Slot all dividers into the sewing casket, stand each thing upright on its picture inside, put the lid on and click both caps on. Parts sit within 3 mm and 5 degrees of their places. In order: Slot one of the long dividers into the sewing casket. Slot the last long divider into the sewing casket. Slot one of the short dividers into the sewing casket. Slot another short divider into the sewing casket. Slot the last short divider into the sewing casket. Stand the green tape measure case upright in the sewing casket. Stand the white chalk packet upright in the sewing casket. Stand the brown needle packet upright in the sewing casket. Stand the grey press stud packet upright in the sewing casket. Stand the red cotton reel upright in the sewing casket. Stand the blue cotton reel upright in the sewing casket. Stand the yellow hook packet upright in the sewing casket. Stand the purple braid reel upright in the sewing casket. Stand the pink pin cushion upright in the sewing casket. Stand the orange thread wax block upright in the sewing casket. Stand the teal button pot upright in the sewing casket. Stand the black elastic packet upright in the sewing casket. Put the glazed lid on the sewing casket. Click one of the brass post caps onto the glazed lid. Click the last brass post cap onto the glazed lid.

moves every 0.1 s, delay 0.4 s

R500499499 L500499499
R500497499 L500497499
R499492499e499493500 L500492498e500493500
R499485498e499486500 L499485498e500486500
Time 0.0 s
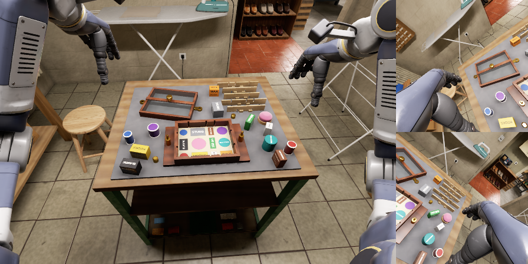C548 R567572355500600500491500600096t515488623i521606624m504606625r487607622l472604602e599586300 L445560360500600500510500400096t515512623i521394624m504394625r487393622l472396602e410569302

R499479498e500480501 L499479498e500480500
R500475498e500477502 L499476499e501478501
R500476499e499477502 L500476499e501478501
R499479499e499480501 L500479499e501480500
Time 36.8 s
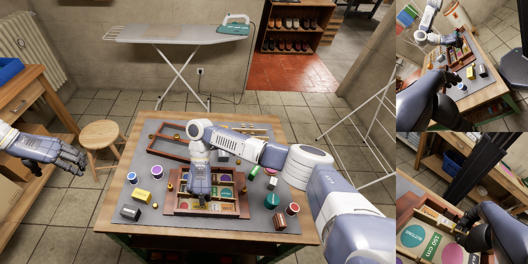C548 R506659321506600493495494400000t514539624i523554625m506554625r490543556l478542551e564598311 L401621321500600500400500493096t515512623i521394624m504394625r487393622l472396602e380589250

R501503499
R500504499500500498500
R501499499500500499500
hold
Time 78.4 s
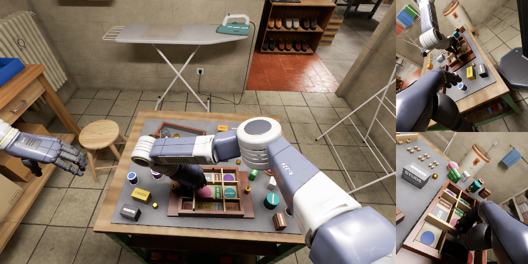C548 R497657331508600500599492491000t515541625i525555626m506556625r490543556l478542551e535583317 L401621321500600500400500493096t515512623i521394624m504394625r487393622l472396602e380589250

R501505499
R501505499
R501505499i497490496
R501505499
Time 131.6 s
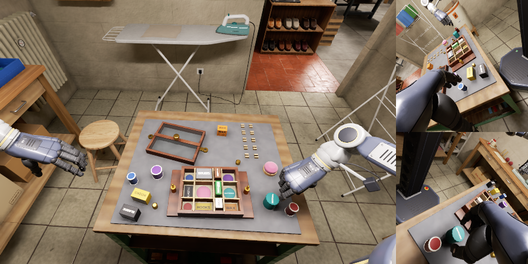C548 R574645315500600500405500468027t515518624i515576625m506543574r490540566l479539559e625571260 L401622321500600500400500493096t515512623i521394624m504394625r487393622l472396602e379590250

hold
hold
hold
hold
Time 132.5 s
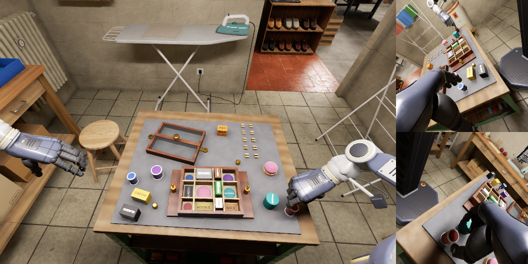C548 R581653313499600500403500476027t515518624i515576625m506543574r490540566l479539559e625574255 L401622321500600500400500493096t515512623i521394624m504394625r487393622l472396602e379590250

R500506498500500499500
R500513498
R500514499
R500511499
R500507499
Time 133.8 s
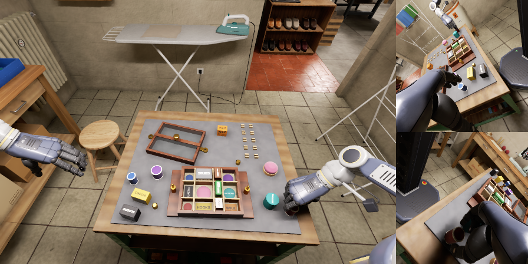C548 R580660313500600500403500476024t515520624i515575625m506543574r490540566l479539559e624578256 L401622321500600500400500493096t515512623i521394624m504394625r487393622l472396602e379590250

Rt501511497i501489497m500500497
Rt501512497i501488497m500500497r500500497l501500497
Rm500500497r500500497l501500497
Rm500500497r500500497
Rm500500497r500500497l500500498
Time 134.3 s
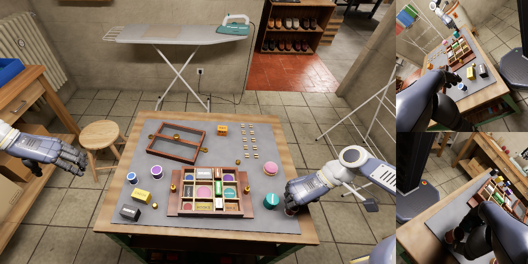C548 R580660313500600500403500476015t515526624i515568625m506543572r490540564l479539558e624578256 L401622321500600500400500493096t515512623i521394624m504394625r487393622l472396602e379590250

R500498499
R500491499m500500497r500501497l500501498
R500483499e503488499
R500474499t500503500i500497500m500501498l500501499e504483498
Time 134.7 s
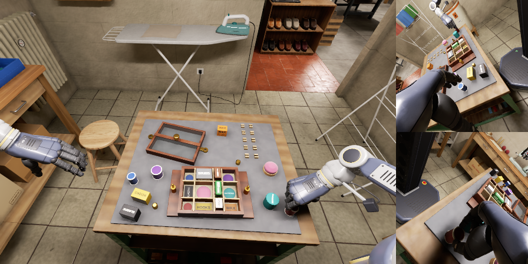C548 R580660313500600500403500476014t515527624i515568625m506543569r491540560l480539554e624578256 L401622321500600500400500493096t515512623i521394624m504394625r487393622l472396602e379590250

R498466499t500501500i500499500r499502499l500501499e504481496
R500501499t499493503i499506503m500500509r499500509l500499507e500500501
Rt500497501i500502501r500499508e498510504
Rt500503500i501496499m500500505r500500504l500499504
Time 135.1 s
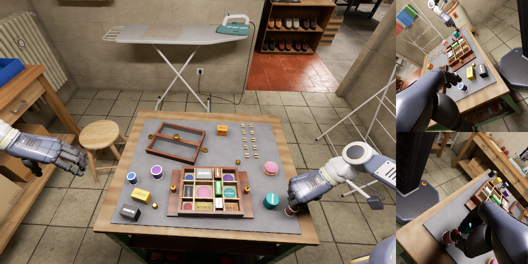C548 R580654313501600500403501476000t516537621i516558623m507543565r491540558l479540552e625575255 L401622321500600500400500493096t515512623i521394624m504394625r487393622l472396602e379589250

Rt501510497i502489496m500500497r500500497l500501498
Rm500500497r500500497l501500497
Rt499491502i498509502m500500503r500500503l500500502
R500503499t499480503i498520504m500501503r500500502
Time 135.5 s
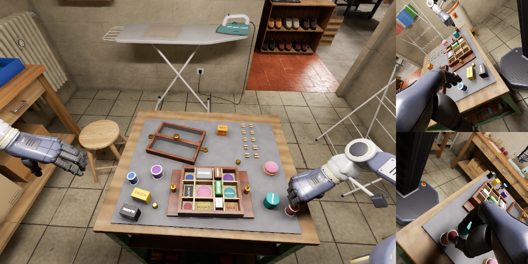C548 R580652313500600500403500476004t516533623i516561625m507543573r490540565l479539558e625573255 L401621321500600500400500493096t515512623i521394624m504394625r487393622l472396602e379589250

R500508499t499478503i498522503m500500502r500500502
R500511499i499513501m499500502r500500502
R500511499
R500511499m500500501
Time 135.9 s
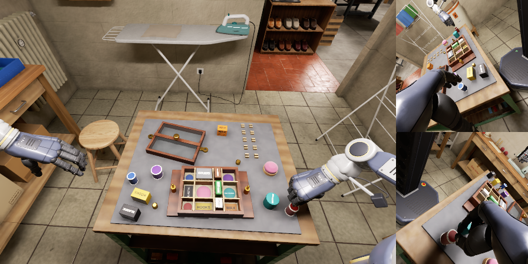C548 R580653313500600500403500476000t516535623i516559623m507543572r490540564l479539557e625573255 L401621321500600500400500493096t515512623i521394624m504394625r487393622l472396602e379589250

R500510499
R500507499
hold
hold
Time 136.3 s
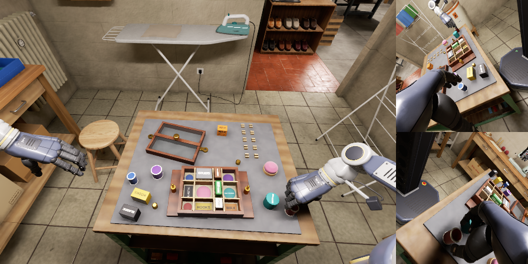C548 R580657313500600500403500476027t515518625i515576626m506543574r490540566l478539559e625576256 L401621321500600500400500493096t515512623i521394624m504394625r487393622l472396602e379589250

Rt500503500i500498500
Rt500511500i500489500
Rt500504499i500496499
Rt500501500i500498500
Rt500504500i500495500
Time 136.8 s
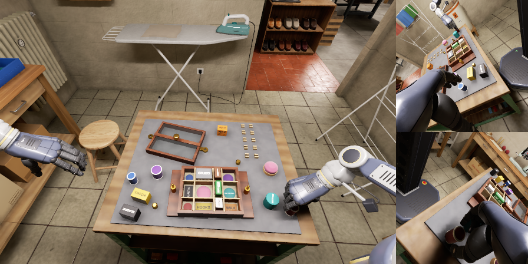C548 R580660313500600500403500476028t515517625i515576626m506543574r490540566l478539559e624578256 L401621321500600500400500493096t515512623i521394624m504394625r487393622l472396602e379589250

Rt500504500i500496500
Rt500505500i500494500
Rt500504499
Rt501508498i502491498m500500498r500500498l501500499
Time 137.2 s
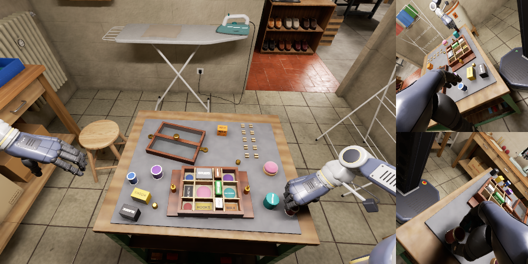C548 R580660313500600500403500476020t515522624i515571625m506543574r490540566l478539559e624578256 L401621321500600500400500493096t515512623i521394624m504394625r487393622l472396602e379589250

Rt501513497i502486496m500500497r500500497l501500497
Rt501513497m500500497
Rt501515496i501487496m500500497r500500497
Rm500500497r500500497l501500498
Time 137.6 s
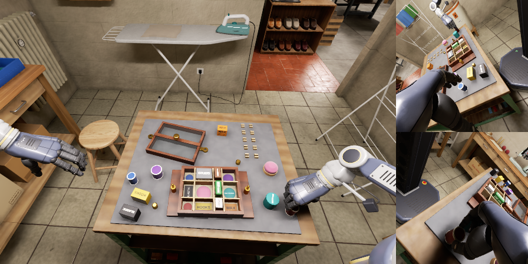C548 R580660313500600500403500476016t515525625i515568626m507543574r490540566l478539559e624578256 L401621321500600500400500493096t515512623i521394624m504394625r487393622l472396602e379589250

Rm500500497l501501498
Rt501514497m500500497r500500497l500500498
Rm500500497l500500498
R500493499m500500497r500501497l500500498
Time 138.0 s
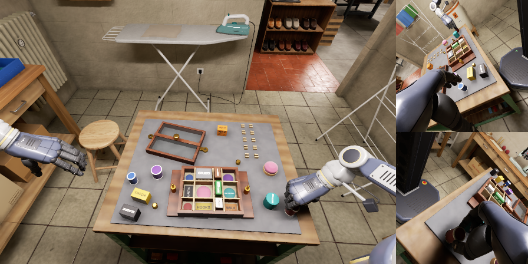C548 R580660313500600500403500476014t515526624i515566625m507544570r490540563l479539556e624578256 L401621321500600500400500493096t515512623i521394624m504394625r487393622l472396602e379589250

R500485499e502491500
R500475499m500501497r500501498l500501498e504483497
R499468498e504482495
R490464499r499501499e503482499
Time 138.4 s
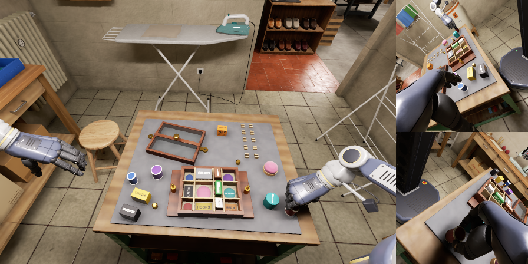C548 R580660313500600500403500476014t515526624i515566625m507544566r490540559l479540554e624578256 L401621321500600500400500493096t515512623i521394624m504394625r487393622l472396602e379589250

R476463500e502483504
R461474500e500490512
R449489501r500501499l500501499e498498521
R444497501e495503529
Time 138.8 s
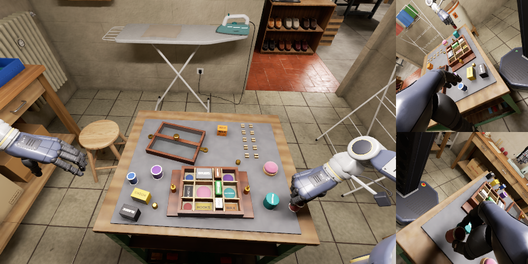C548 R579646313500600500403500476015t515526624i515566625m507545563r490541557l479541551e626570254 L401621321500600500400500493096t515512623i521394624m504394625r487393622l472396602e379589250

R443500501e493502534
R443500501501500501500e489504538
R443499500e485505541
R442499500e480504545
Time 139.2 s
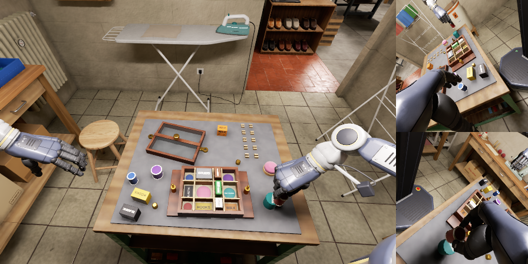C548 R558639313501600500403501476015t515526624i515566625m507545563r490542556l478542551e625568263 L401621321500600500400500493096t515512623i521394624m504394625r487393622l472396602e379589250

R442500501e475501548
R443500501e470503547
R444500501e466501545
R445500501e462502542
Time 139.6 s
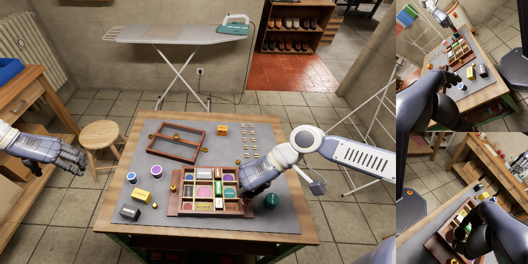C548 R535639314501600500403501475015t515526624i515566625m507545563r490542556l478542550e621568277 L401621321500600500400500493096t515512623i521394624m504394625r487393622l472396602e379589250

R448500501e460503537
R457507501e465506528
R469515501e471509519
R482519500e481512510
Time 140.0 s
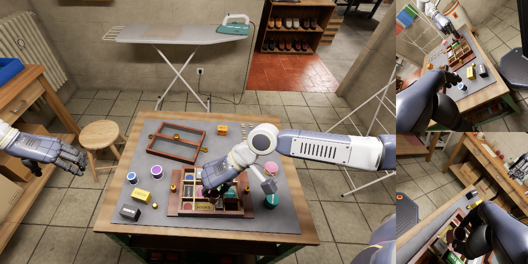C548 R510639314501600500403501475015t515526624i515566625m507545563r490542556l478542550e607569298 L401621321500600500400500493096t515512623i521394624m504394625r487393622l472396602e379590250

R494519500e491512503
R500513499e497509500
R501505499e499503500
hold
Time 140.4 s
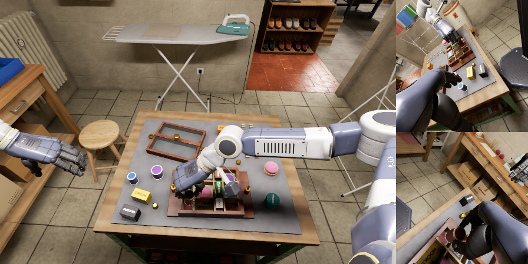C548 R492643315501600500403501475015t515526624i515566625m507545563r490542556l478542550e591571311 L401622321500600500400500493096t515512623i521394624m504394625r487393622l472396602e380590250

hold
hold
hold
hold
